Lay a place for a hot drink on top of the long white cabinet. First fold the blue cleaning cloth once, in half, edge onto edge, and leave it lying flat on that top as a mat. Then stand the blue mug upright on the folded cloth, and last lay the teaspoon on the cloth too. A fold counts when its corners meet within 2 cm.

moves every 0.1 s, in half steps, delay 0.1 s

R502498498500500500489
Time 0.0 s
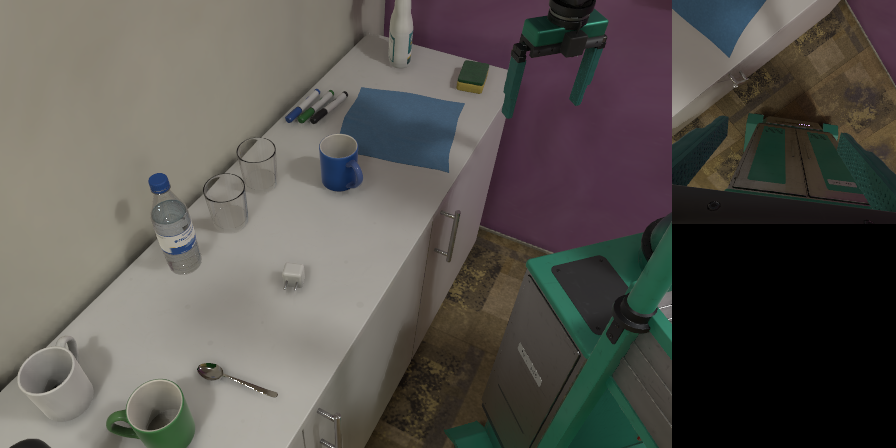C547 R593664471500600500596500526128e652538402

R486504503500504500500
R461516511500512500470
R439528518500520500500
R422536526500526500481
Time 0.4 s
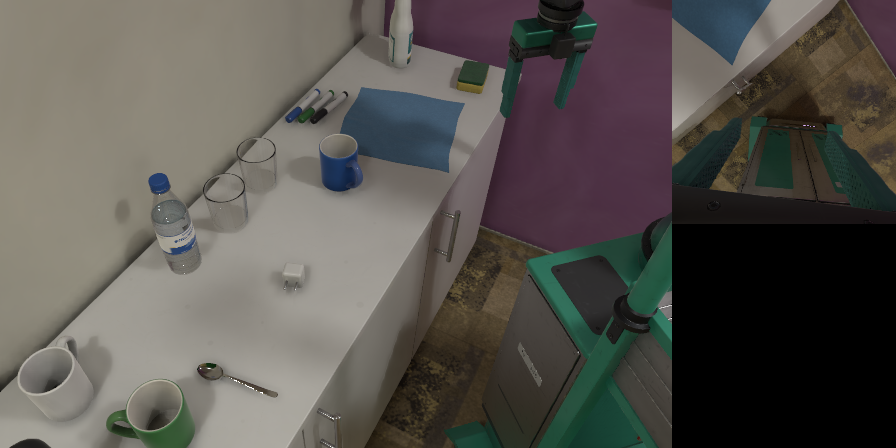C547 R588666473500600500598500520098e648538405

R416542529500528500500
R414550528500528502481
R419558525502530502500
R426568525502532502482
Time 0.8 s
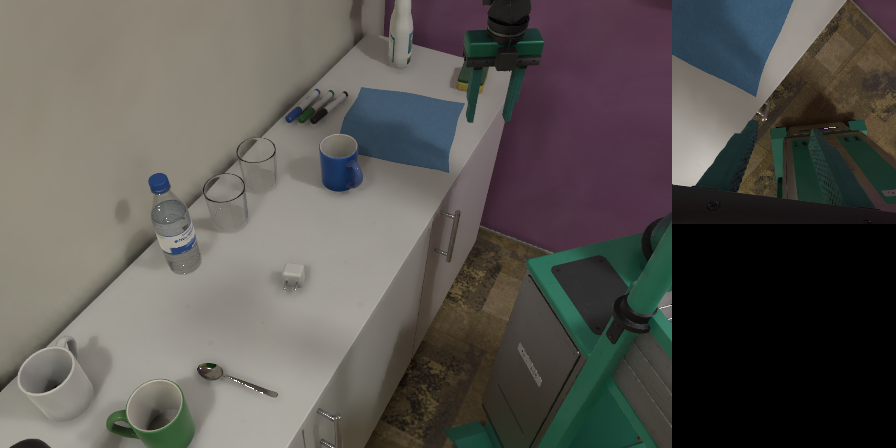C547 R567678481501600500600499496060e628542425

R437572521500530502500
R446576516500526502492
R458568514502522502500
R471552509502518502500
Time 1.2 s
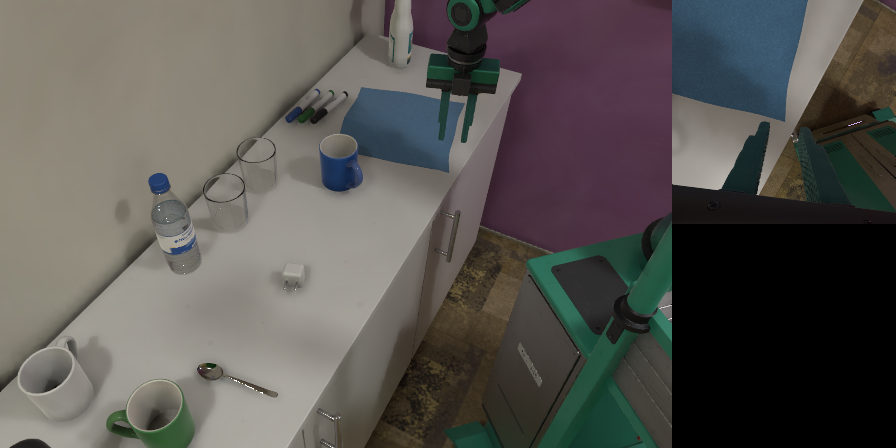C547 R555695485501600499597499475034e613550438

R486526503500510502500
R494510501
hold
hold
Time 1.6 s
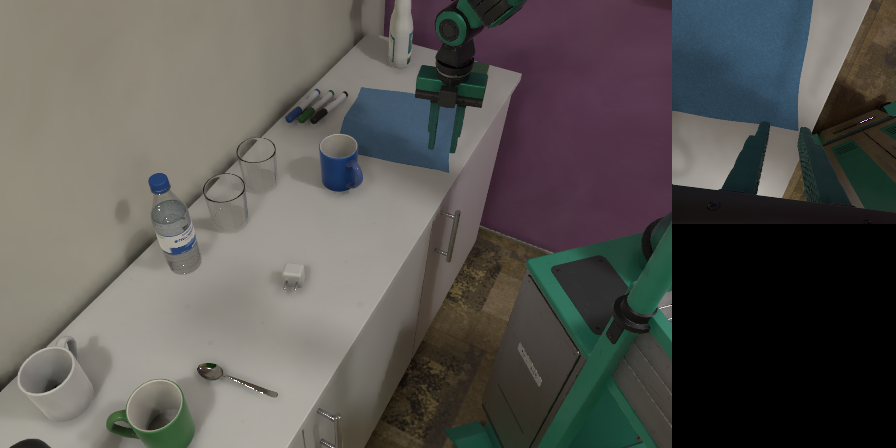C547 R553699486500600499596500471034e610552440

hold
hold
hold
R501496496
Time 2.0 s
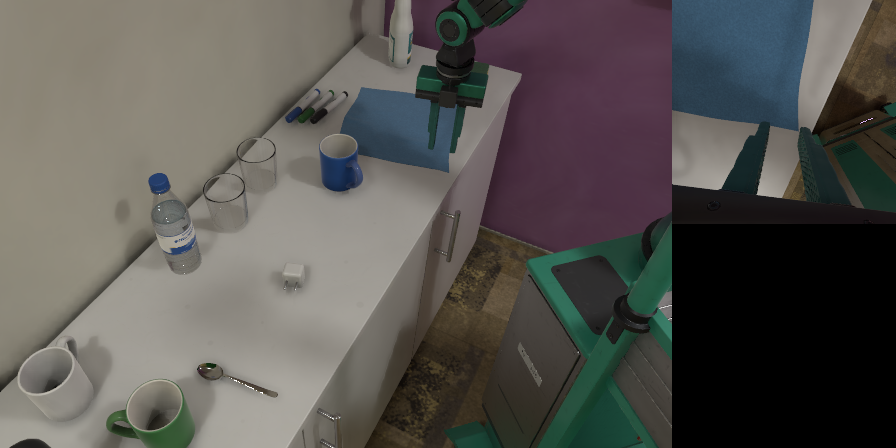C547 R553699486500600500596500471034e610552440

hold
R499496496
hold
hold
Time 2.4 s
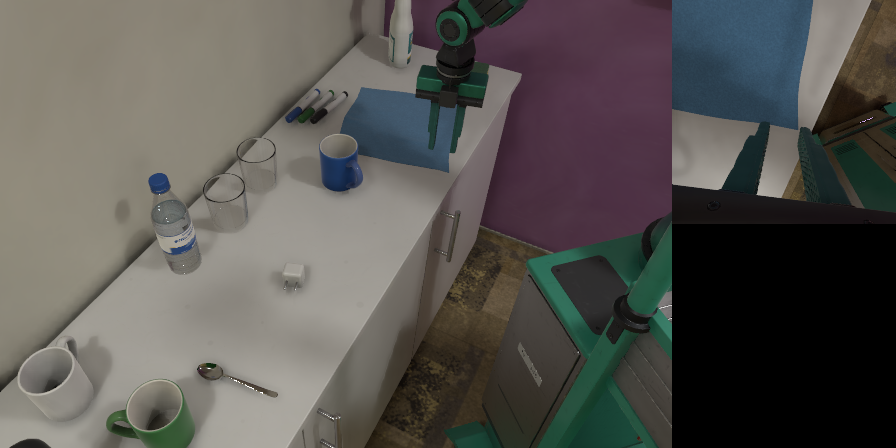C547 R553698485500600500596500471034e611552440

R503516495
R503534493
R503544493
R503540495
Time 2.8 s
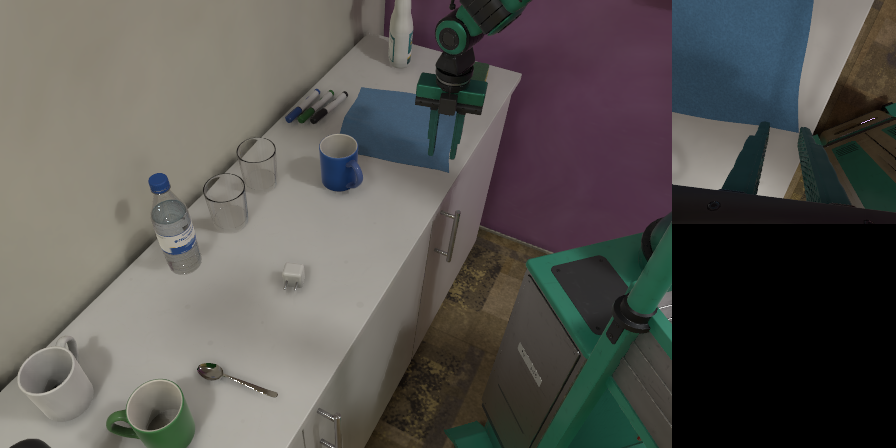C547 R553704485500600499596500471034e609553442

R502530498
R500520498
R500508498
hold
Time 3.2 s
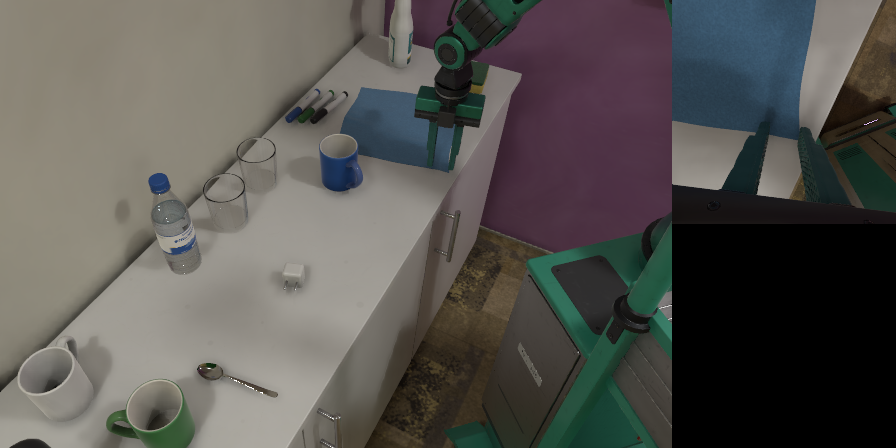C547 R553710485500600499596500471034e605557445

hold
R500502498
R500506498
R502508498
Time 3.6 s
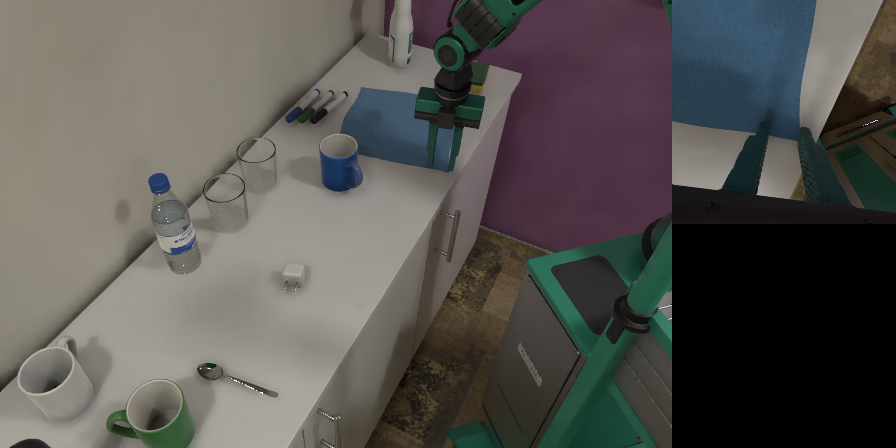C547 R553711484500600499596500471034e605557445

R502508498
R500510498
R502498498
hold
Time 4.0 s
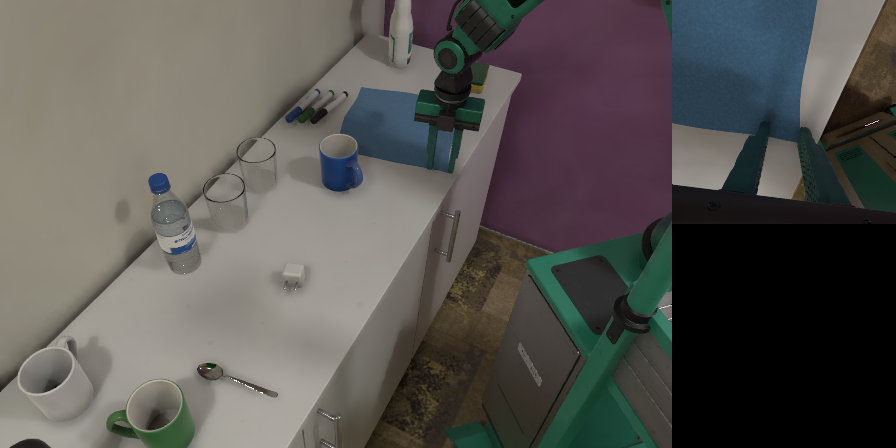C547 R553712484500600500596500471034e604557446

R500500498
hold
hold
hold
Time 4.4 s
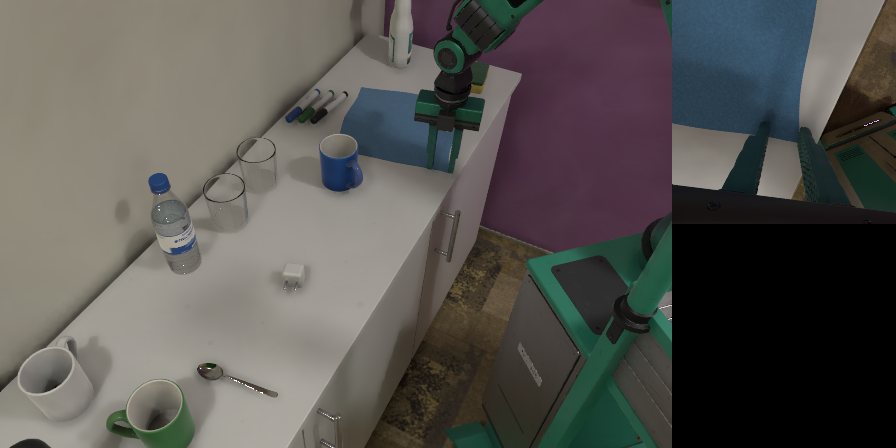C547 R553712484500600500596500471034e604557446

R500502498
R500502498502500500490
R500502498502500500490
R500502498500500500490
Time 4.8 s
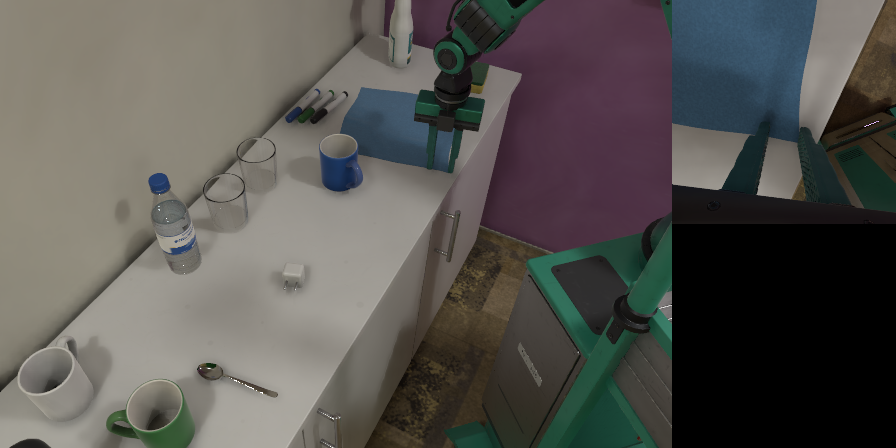C547 R553712484500600500596500471034e604557445

hold
R502502498500500500490
R502502498500500500490
R502502498500500500490
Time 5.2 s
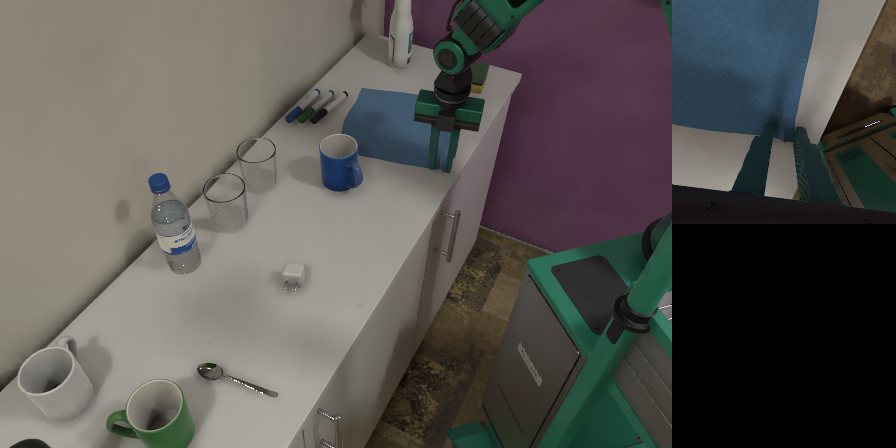C547 R553712485500600500596500471024e604557446

R502502498500500500490
hold
R502502498500500500493
R502502498500500500493
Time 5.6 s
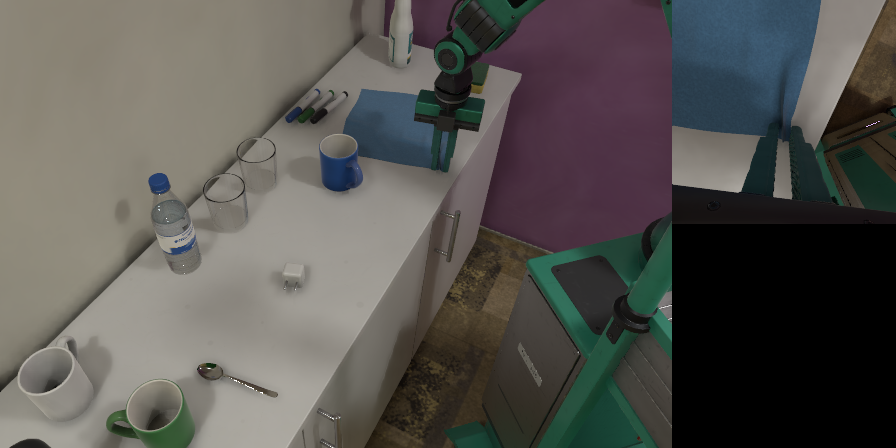C547 R553712485500600500596500471004e604557446

R502502498500500498495
hold
hold
hold
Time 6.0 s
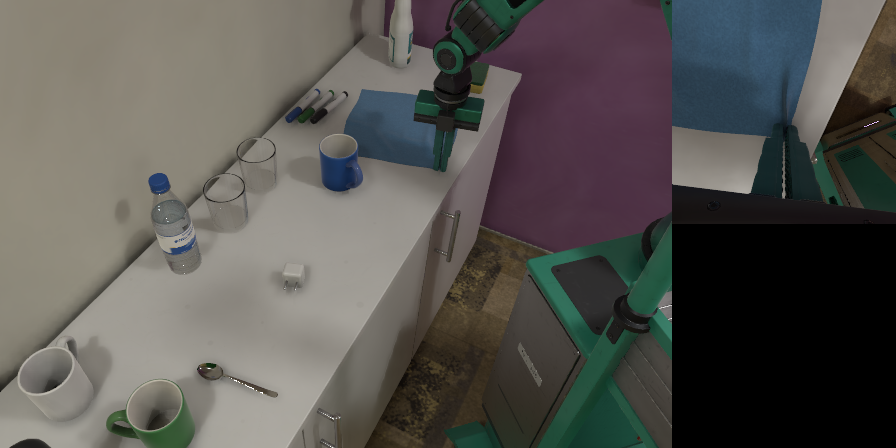C547 R553712485500600500596500471002e604557446

hold
hold
hold
R490482500
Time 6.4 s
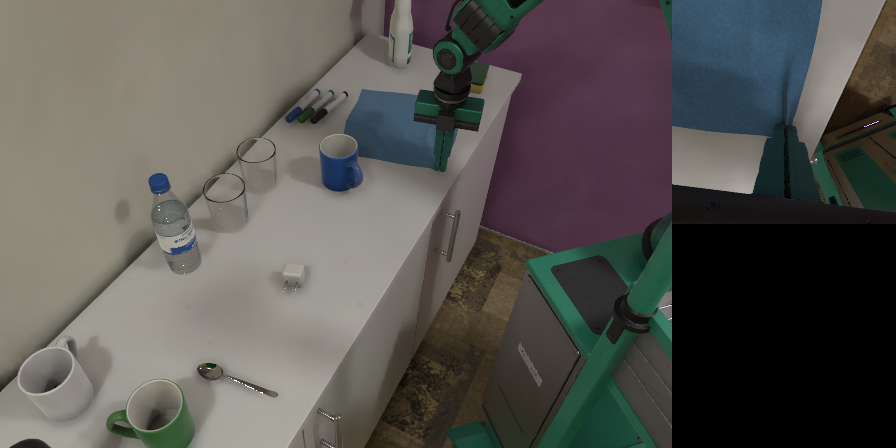C547 R553712485500600500596500471002e604557446

R479460505
R467444508
R461442511
R454444513
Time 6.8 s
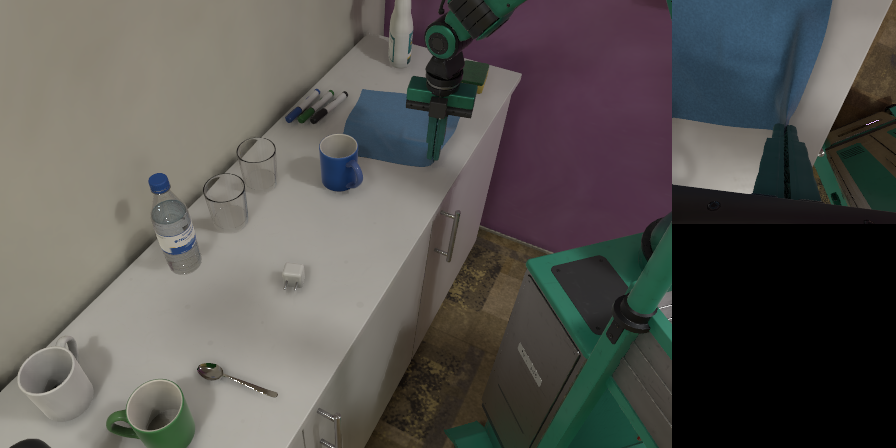C547 R547702487500600500596500471002e606555443

R448450514498500502500
R442458515
R436466517
R434480517
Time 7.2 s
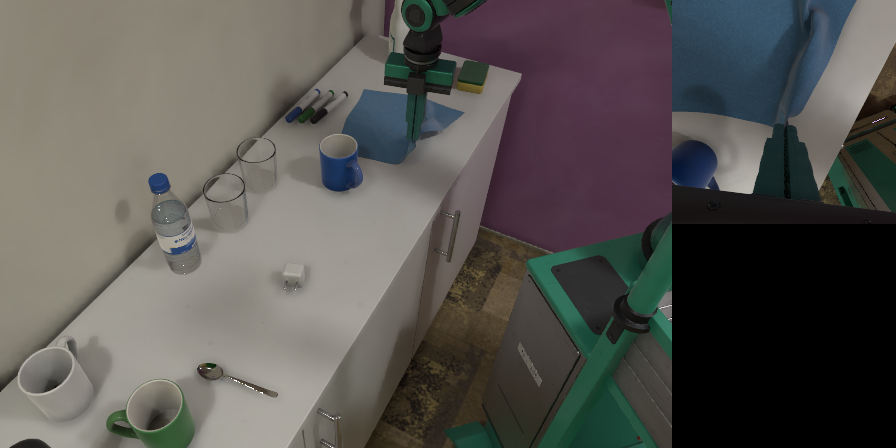C547 R536693490500600499596500471002e604556443

R433492520
R433506520
R436514517
R448518514
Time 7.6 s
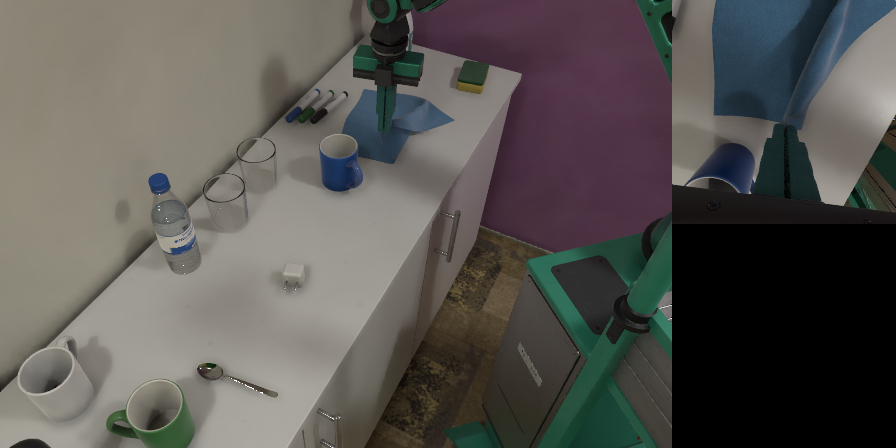C547 R519693495500600499596500471002e593565448

R461514511
R479506505
R494500499
hold
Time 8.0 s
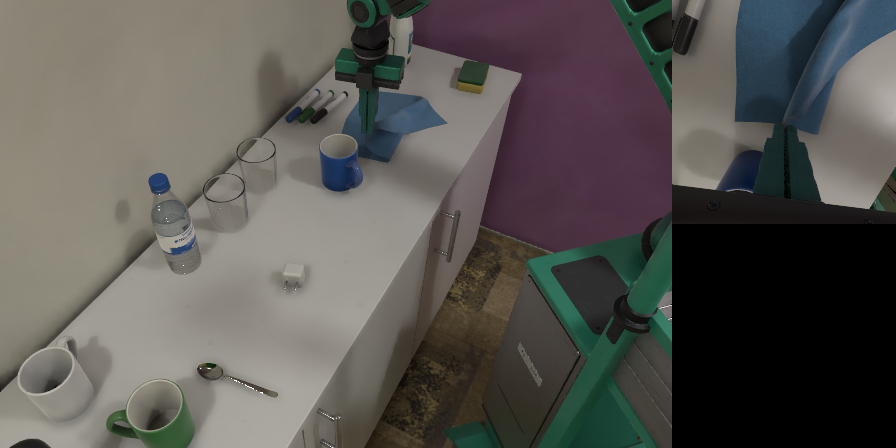C547 R514695497499600499596500471002e589568449

hold
R485518499502498500500
R471538498502496500500
R465550500500494500500
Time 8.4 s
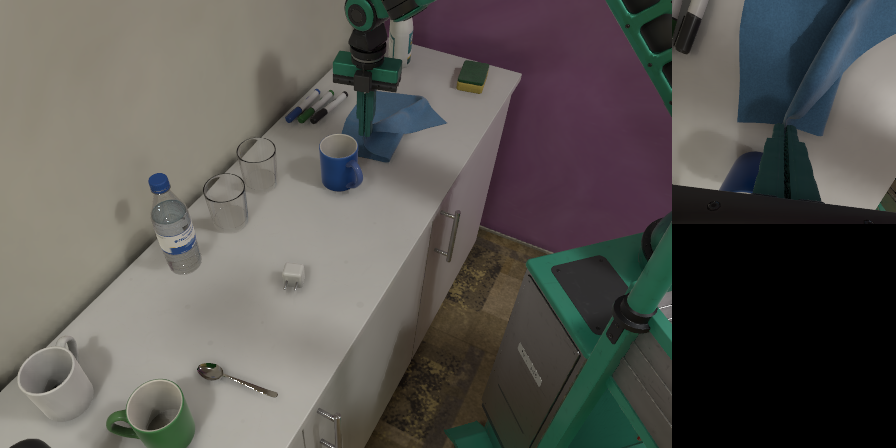C547 R512698497500600500596500472002e588569450

R467548501500494502500
R473546500500494500500
R484532500500496500524
R492516500
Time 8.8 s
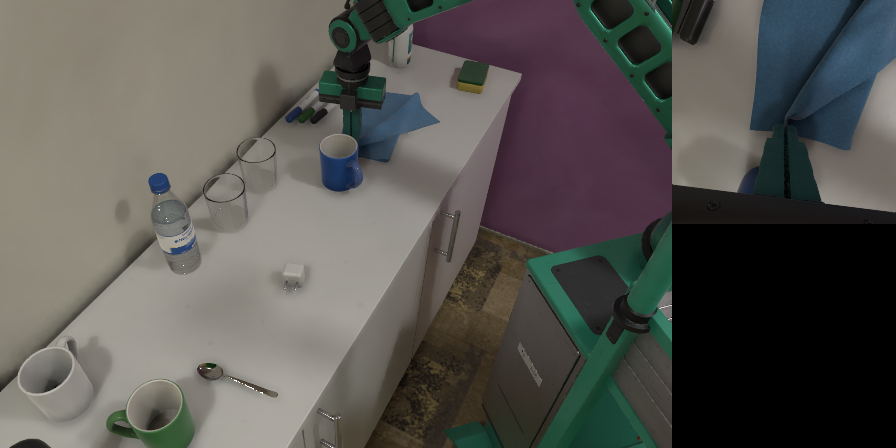C547 R505709497500600499597500476002e580578452

hold
hold
hold
hold
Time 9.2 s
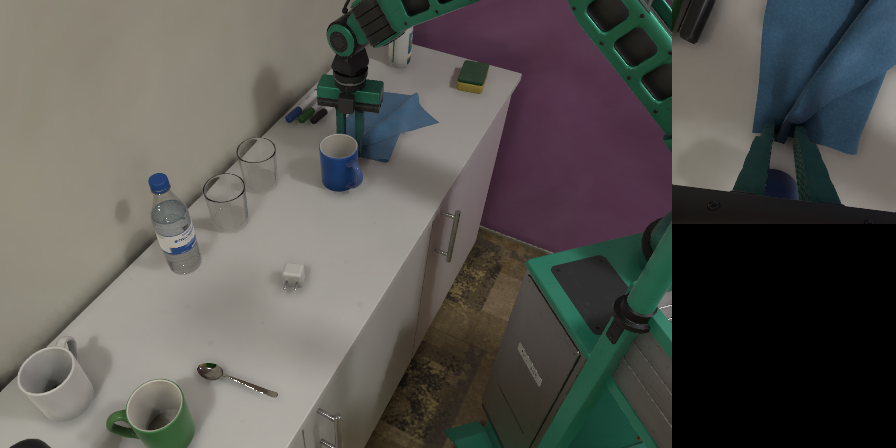C547 R505710497500600499597500476026e579579453

hold
hold
R502472500
R507446503
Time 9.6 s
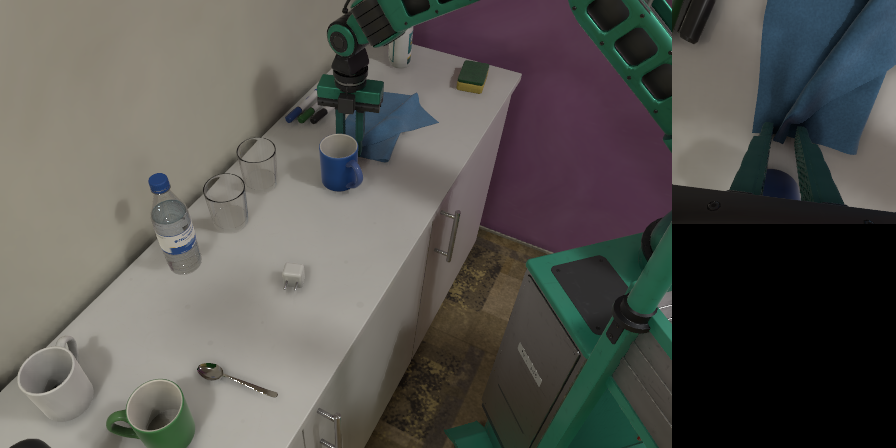C547 R505710497500600499597500477026e579579453

R526428515500502500500
R549432528500504500503
R570446537500504500500
R580466545500504500500
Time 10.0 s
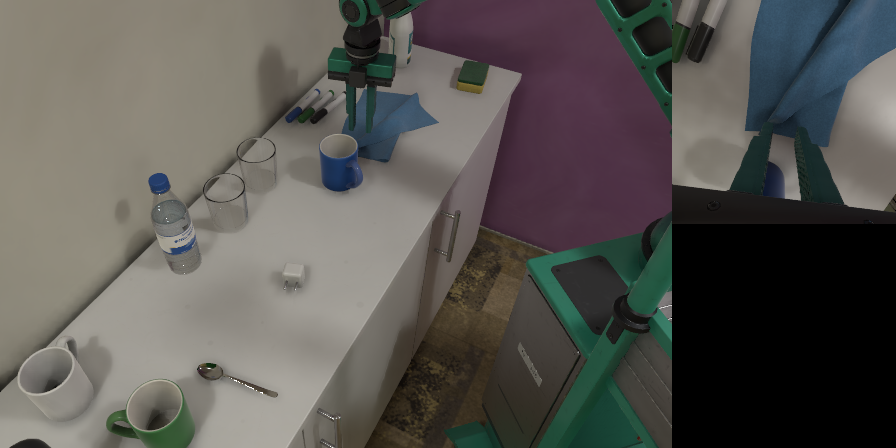C547 R512696502499600500597501475026e586572452

R588482552
R590490551500502500504
R590500551500504498500e524504532
R587508550
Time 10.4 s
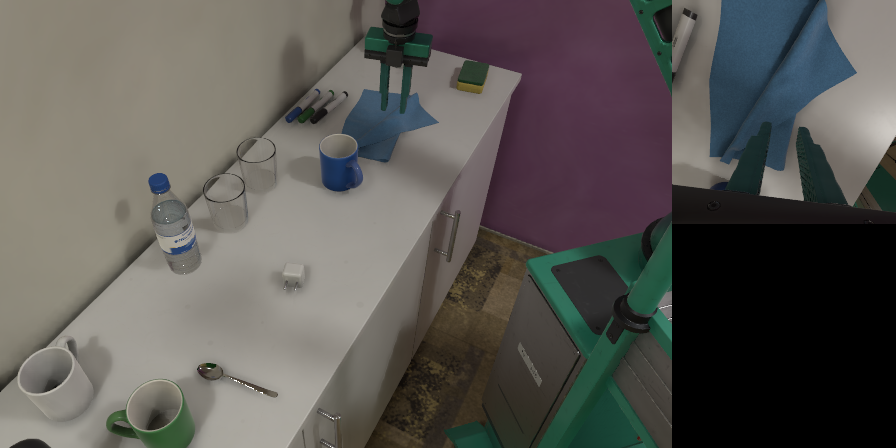C547 R531692513499600500596501473030e597565454

R583516549500502500500
R578516546500502500500
R559512534500502500500
R542508523
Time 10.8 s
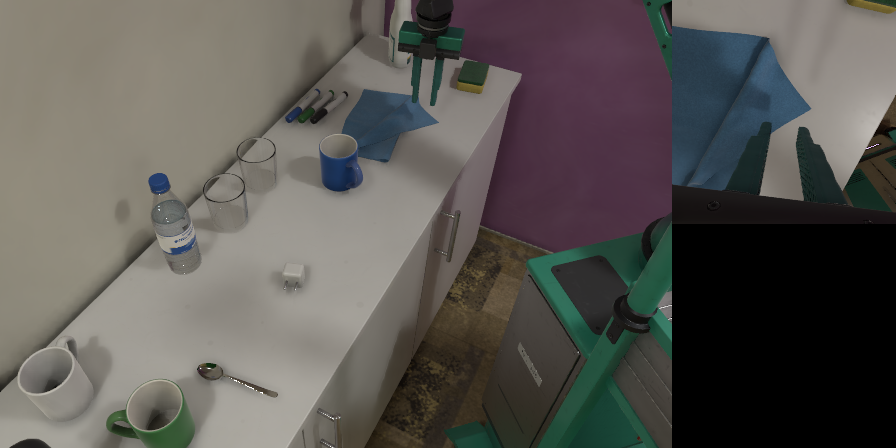C547 R550696524499600499596500471030e605564458

R523502511
R506500501
hold
hold
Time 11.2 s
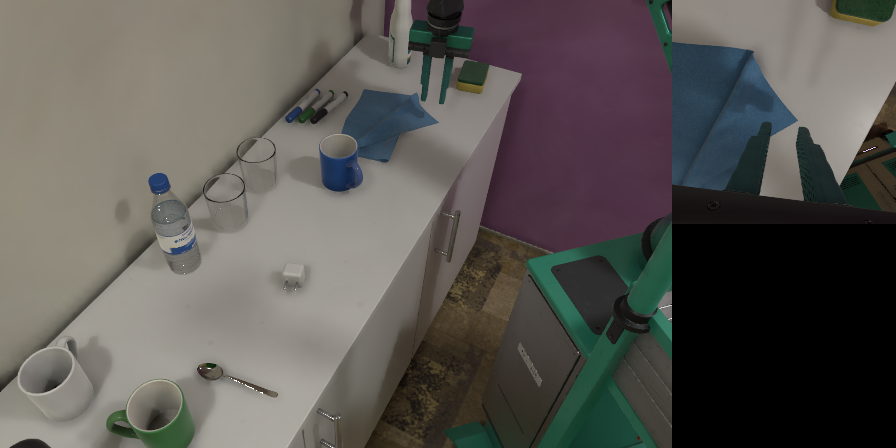C547 R553697526499600499596500470030e606564459

R501514496500502500500
R503532493
R503544493
R503548493
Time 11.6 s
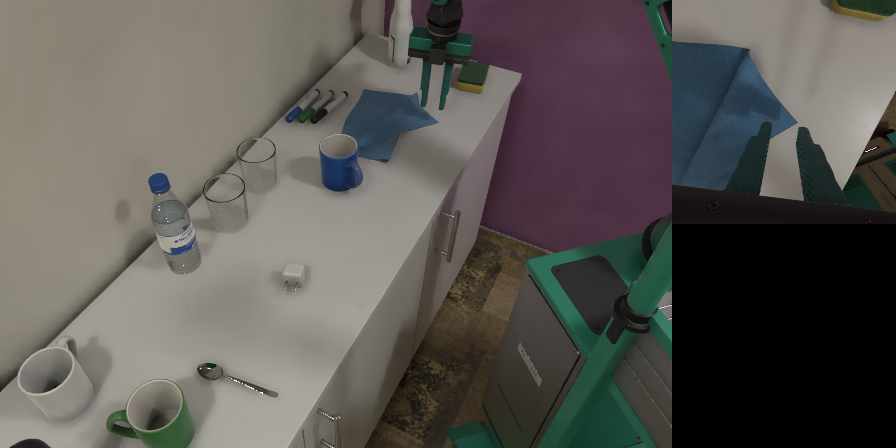C547 R553702525500600499595500470030e605565460

R501544496
R501534496
R502524498
R502512498
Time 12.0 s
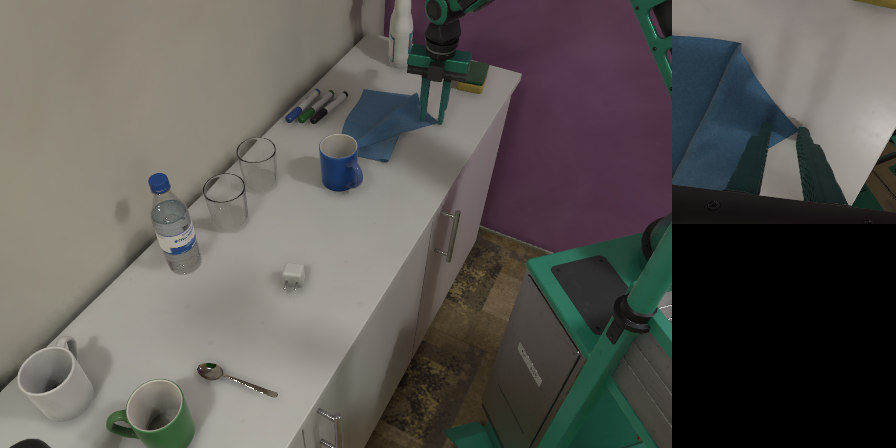C547 R553711525500600499595500470030e603569464

R502504498
hold
R502504498500502500490
R500504498
